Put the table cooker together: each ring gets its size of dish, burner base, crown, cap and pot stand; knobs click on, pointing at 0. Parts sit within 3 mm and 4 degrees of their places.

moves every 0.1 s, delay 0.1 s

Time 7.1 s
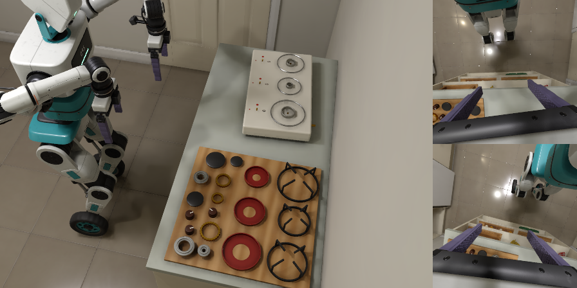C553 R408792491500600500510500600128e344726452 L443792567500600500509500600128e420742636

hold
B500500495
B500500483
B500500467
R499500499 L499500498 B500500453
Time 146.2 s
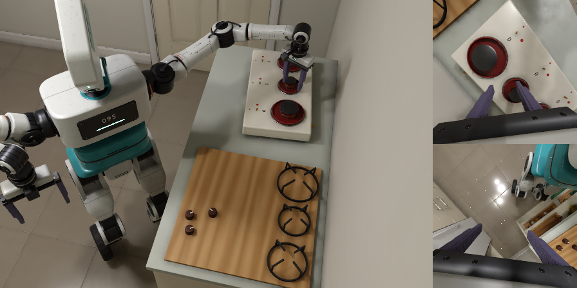C553 R369792409500600500586500551128e299727438 L576825577500600500423500563062e503771590

L497499448499504501500
L497500448499505500500
L496500449500505500500
L496500449500505500500
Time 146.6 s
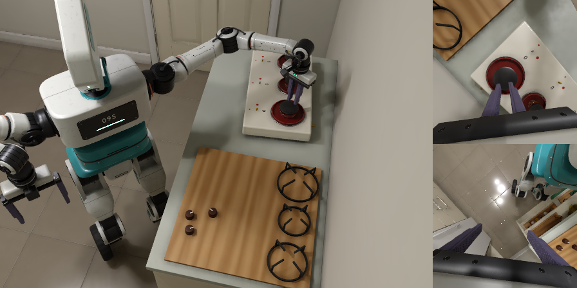C553 R369792409500600500586500551128e299726438 L575825551500600500428500569022e509773584

L497501448499505500500
L497503448499505500500
L497506449500505500500
L497508449500505500500
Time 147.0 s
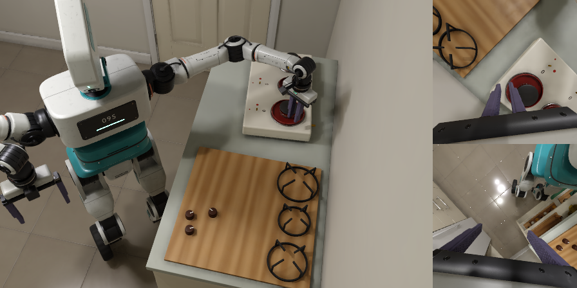C553 R369792409500600500586500551128e299726438 L573825528500600500433500574022e516776574

L497509450499505500500
L496510450499505500500
L496510450500504500500
L497509449500504500500
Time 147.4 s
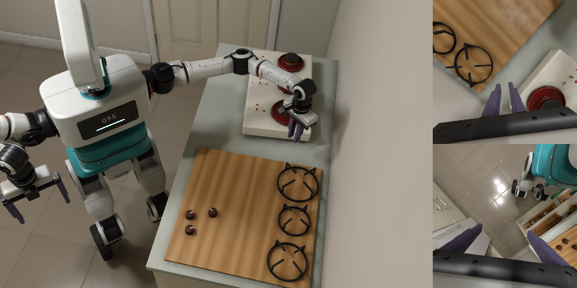C553 R369792409500600500586500551128e299726438 L571829505500600500439500579022e522780559

L497509449499504500500e507503461
L497509450499504500500
L497508456500503499500
L498508462500503499500
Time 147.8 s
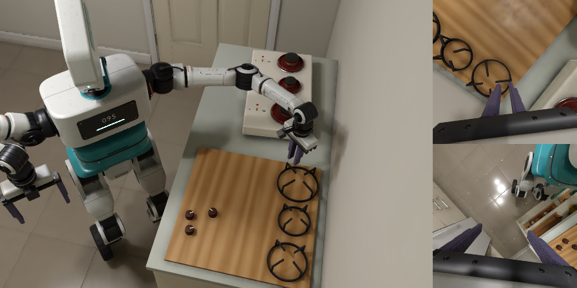C553 R369792409500600500586500551128e299726438 L570833486499600500443499582022e525782541

L499506471
L499503480
L500501490
L500501497
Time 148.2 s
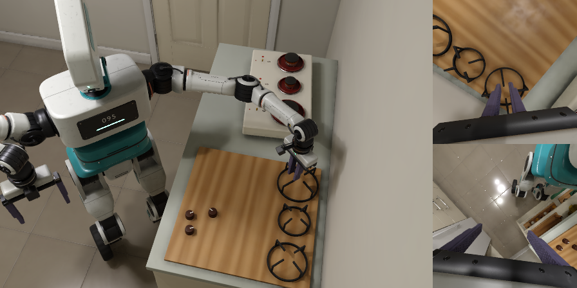C553 R369792409500600500586500551128e299726438 L569836470500600500446499584022e525783528

hold
hold
L500507501
L500515501
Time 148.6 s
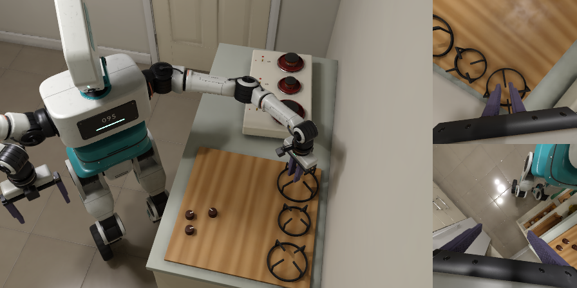C553 R369792409500600500586500551128e299726438 L569836469500600500446500584022e525783528

L500517501
L500515501
L500512501
L500509501
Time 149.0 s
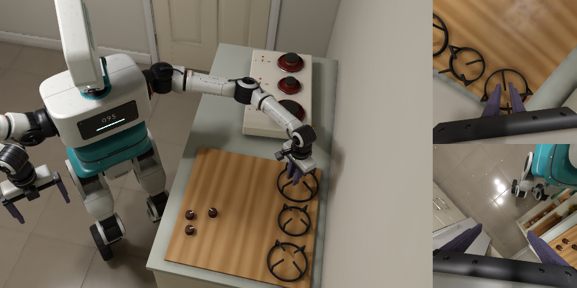C553 R369792409500600500586500551128e299726438 L569843469500600500446500584022e524785529

L500505500
L500502500
hold
L500500500500500500478
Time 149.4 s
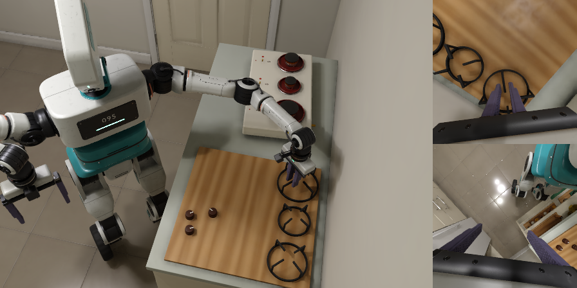C553 R369792409500600500586500551128e299726438 L569845469500600500446500584022e524786530

hold
hold
hold
hold
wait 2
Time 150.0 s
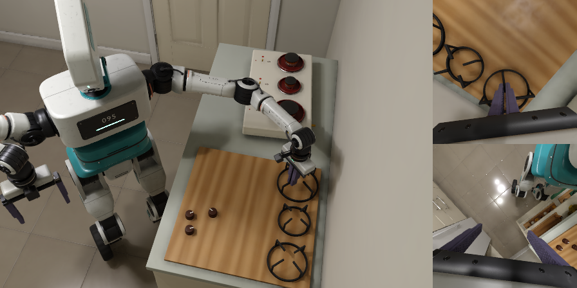C553 R369792409500600500586500551128e299726438 L569845469500600500446500584006e524786530

hold
L500490501
L500480503500500500500
L499472511
L498469523
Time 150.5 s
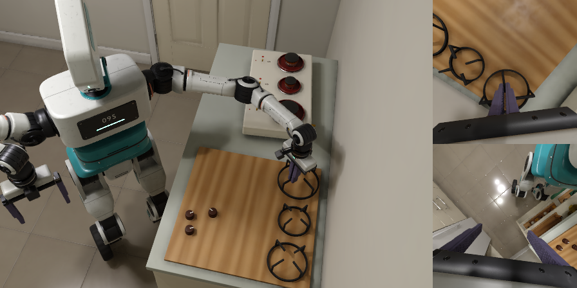C553 R369792409500600500586500551128e299726438 L569840470500600500446500584006e525785530

L498470536500499500500
L497473545
L497474548500499500500
L497475548500498500500
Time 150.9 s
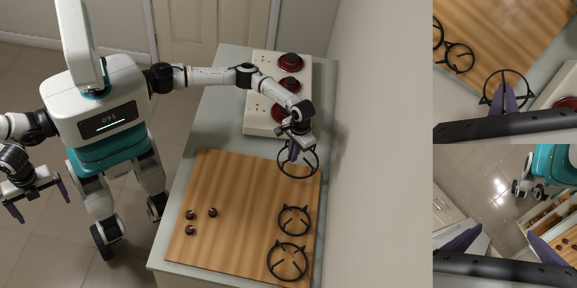C553 R369792409500600500586500551128e299726438 L568829484500600500445501584006e525781544

L497474548
L497475548501498501500
L497479550
L497484551500498500500
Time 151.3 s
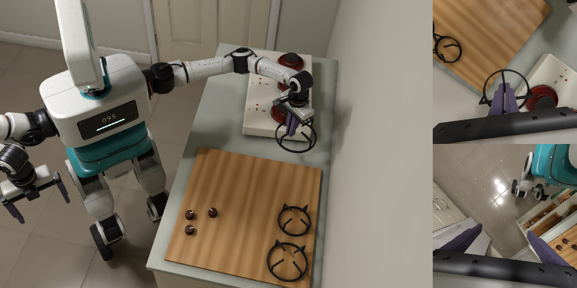C553 R369792409500600500586500551128e299726438 L567817509500600500443500582006e522777560

L497491553500498500500
L497497554501498500500
L497500554501498500500e480497534
L497502551
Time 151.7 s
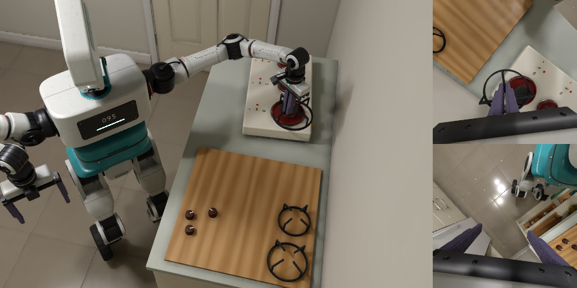C553 R369792409500600500586500551128e299726438 L565814532500600500440500580006e514775577

L497513538
L498524522501499500500
L500525510
L500519503
